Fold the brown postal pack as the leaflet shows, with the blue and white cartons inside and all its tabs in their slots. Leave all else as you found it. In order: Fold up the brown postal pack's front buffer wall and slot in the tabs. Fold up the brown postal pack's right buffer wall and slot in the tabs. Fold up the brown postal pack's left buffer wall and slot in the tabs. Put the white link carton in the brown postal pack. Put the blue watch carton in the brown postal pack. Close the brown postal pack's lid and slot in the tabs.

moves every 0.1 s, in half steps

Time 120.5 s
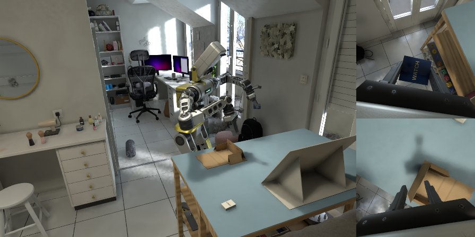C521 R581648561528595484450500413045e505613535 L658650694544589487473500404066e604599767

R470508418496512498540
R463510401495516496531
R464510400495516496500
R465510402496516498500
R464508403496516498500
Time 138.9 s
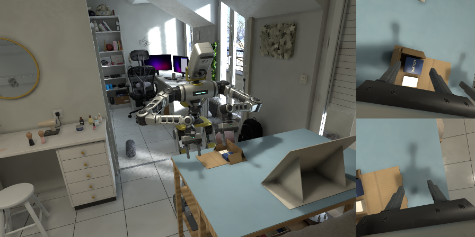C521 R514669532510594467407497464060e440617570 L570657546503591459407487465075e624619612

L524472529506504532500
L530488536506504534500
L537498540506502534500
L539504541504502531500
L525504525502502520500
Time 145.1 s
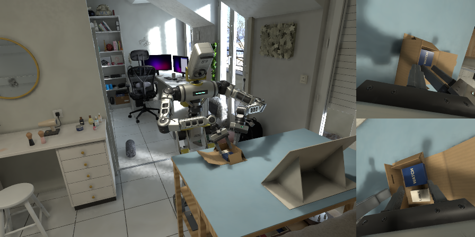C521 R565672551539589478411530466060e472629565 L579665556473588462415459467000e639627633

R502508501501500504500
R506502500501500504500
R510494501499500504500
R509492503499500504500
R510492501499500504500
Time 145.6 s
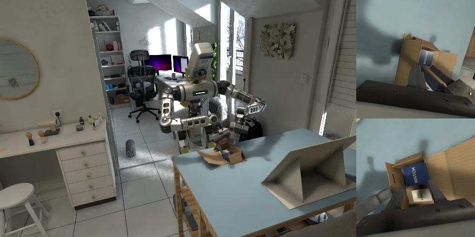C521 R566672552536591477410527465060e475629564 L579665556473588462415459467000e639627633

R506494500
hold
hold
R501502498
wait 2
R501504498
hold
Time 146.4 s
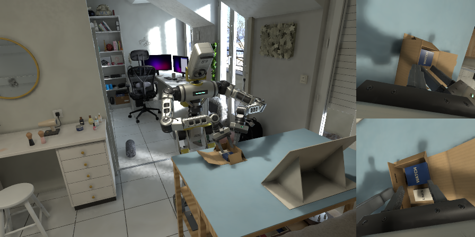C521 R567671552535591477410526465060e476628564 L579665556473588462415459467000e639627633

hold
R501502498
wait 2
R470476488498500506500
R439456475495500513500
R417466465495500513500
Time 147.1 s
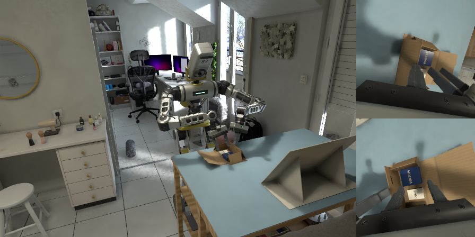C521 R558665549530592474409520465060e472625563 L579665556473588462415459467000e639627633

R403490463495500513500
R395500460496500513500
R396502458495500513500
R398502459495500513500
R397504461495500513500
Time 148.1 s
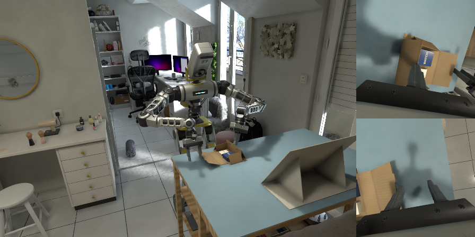C521 R516674532510594467407497464060e441619570 L579665556473588462415459467000e639627633

R518510504
R517488506
R521474507
R528468510
R534468512
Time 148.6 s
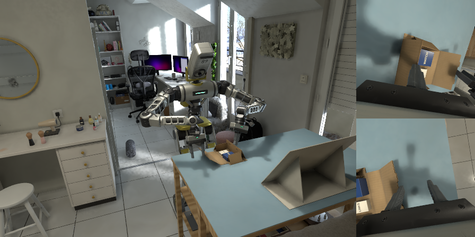C521 R521669534509594467407496464059e445619568 L579665556473588462415460467000e639627633

R538476513501500496500
R540486513503500492500
R542502514507500485500
R542518514508500482500
R540534513508500482500
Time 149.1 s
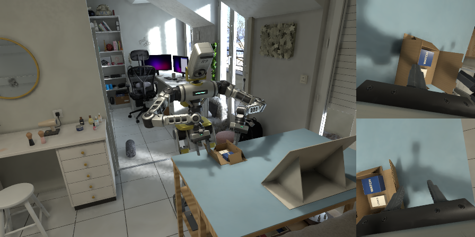C521 R531667538520594471407508464059e449620566 L579665556473588462415459467000e639627633

R536538512506498481500
R530546510507500485500
R524550510506500494500
R520544509504500499500
R516536508504500501500
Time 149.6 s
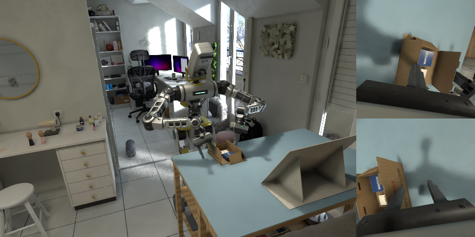C521 R537673541532592475409522465059e449625568 L579665556473588462415459467000e639627633

R524494504502500494500
R529484508504500489500
R539486511506500483500
R540490512507500479500
R537494510507500479500
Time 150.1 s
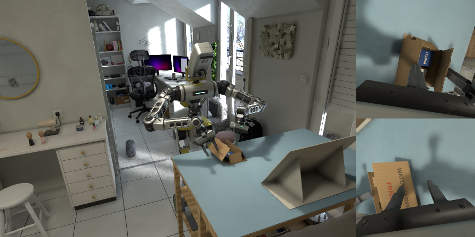C521 R544670543544588480413536466059e450626568 L579665556473588462415459467000e639627633

R529498508507500479500
R523500506509500480500
R521502505509500480500
R521504505506500481500
R520504505506500481500e491508508
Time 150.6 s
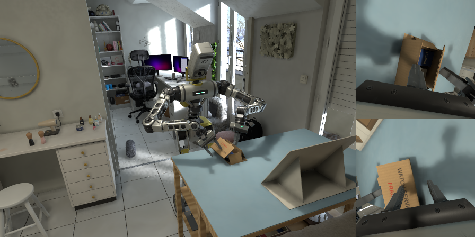C521 R550670545559580486421553469060e448630571 L579665556473588462415459467000e639627633

R518504504506500481500
R518506504506500481500
hold
R504504501503500497500
hold
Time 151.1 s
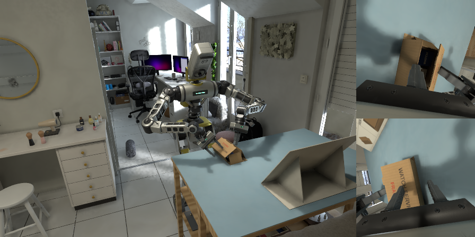C521 R552670546567573489427562472060e446632573 L579665556473588462415459467000e639627633

hold
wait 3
R521498507
R540494514
R549494517
R544498515
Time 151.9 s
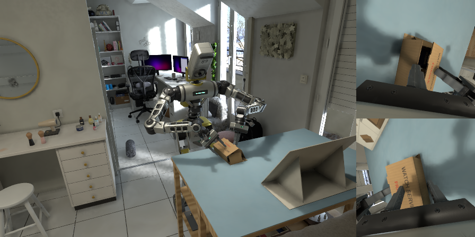C521 R559669549567573489427562472060e452633571 L579665556473588462415459467000e639627633

R515504505
R487510494499500502500
R475516487497500508500
R478520490495500515500
R489516494492500525500
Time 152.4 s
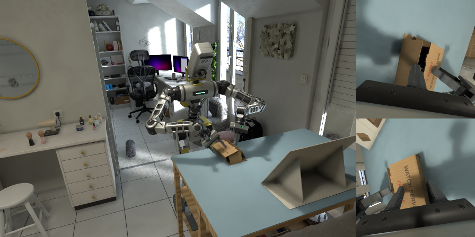C521 R557671548564576488424558470061e452633571 L579665556473588462415459467000e639627633

R503508499490500528500
R512502502490500528500
R521500507492500525500
R527500509495500520500
R527500509497500516500
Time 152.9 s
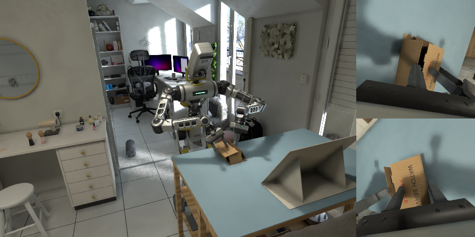C521 R560669549546587481414539467060e463630566 L579665556473588462415460467000e639627633

R525502508496500511500
R521502507497500508500
R513504505498498506500
R508510503
R508514503499500502500
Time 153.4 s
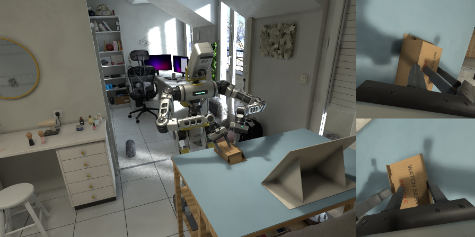C521 R563669550540589478412531465061e470629564 L579665556473588462415460467000e639627633

R508520503501500503500
R508522503501498503500
R509524503501498503500
R508524503501500504500
R508526503
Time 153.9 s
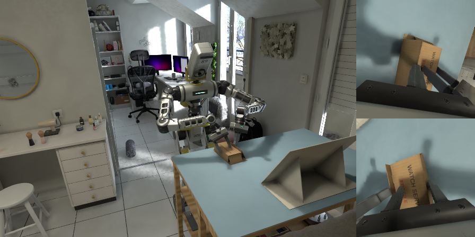C521 R564670551539589477411530465061e471629565 L579665556473588462415460467000e639627633

R511522504500500506500
R515518505499500508500
R519514506
R521512507500500506500
R518510508
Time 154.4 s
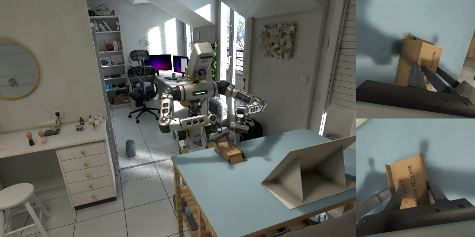C521 R565670551536590476410526465062e474628564 L580665557474589462414460467000e639627633

R516512508501498503500
hold
hold
R491476501502498501504e490480492 L501482504503502499540
R463444496501498503500 L509446511503502497540
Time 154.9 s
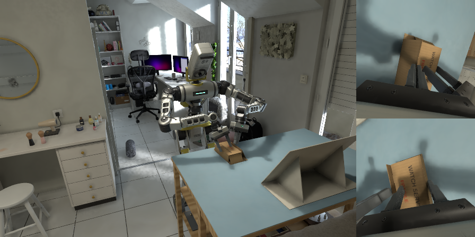C521 R563666551535591477410526465060e474627563 L581662557474589463414461467018e640626633

R424440489497500508500 L534436531502500488540
R398460495496500511500 L557458555503500478526
R391472497497502514500 L572476567505500474500
R391476497497502514500 L579480571505500474500
R389476498497502514500 L579480571505500474500e537462565
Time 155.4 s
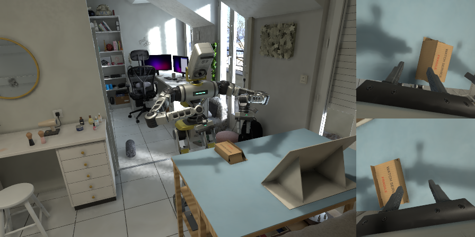C521 R536656549525593473407515465066e454619564 L597652573493594466408481466059e648617642

R389474498497502514500 L579480573505500474500
R389474496495500513500 L579480573505500472500
R389474496495500513500 L574482567506500475500
R389474496497502514500 L547488541503500484500
R397478499498502512500 L516496514502500494500
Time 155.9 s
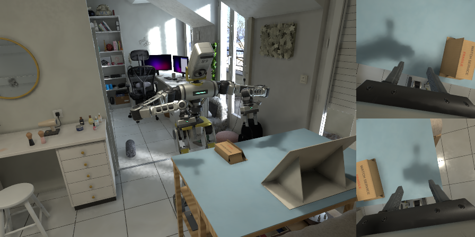C521 R506649548513594470406502466066e431610575 L614647589511594469406500466059e654609659

R437486498499502508500
R479496499
hold
hold
hold
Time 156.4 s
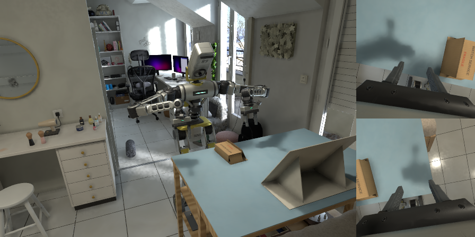C521 R501647548511595470406500466066e425608579 L614647589511595470406500466059e654609659

hold
R500500500
hold
hold
hold
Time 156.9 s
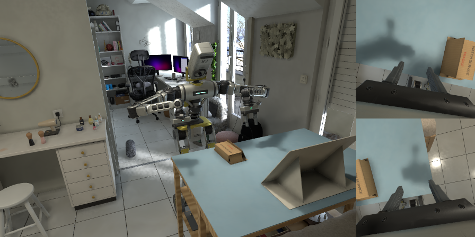C521 R501647548511595470406500467066e425608579 L614647589511595470406500466059e654609659

done
